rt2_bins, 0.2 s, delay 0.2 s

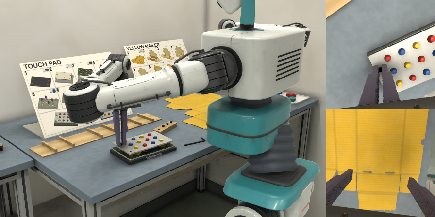R 332 -347 950, 0 0 -100, -97 23 0, 126. L 385 223 875, 0 0 -100, -50 -87 0, 8. Base. Camera -446 1027 1354, 60 -74 -30, -78 -63 0

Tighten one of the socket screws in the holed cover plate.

0 128 128 128 128 128 128 5 128 129 127 128 128 133 225 128 128 128
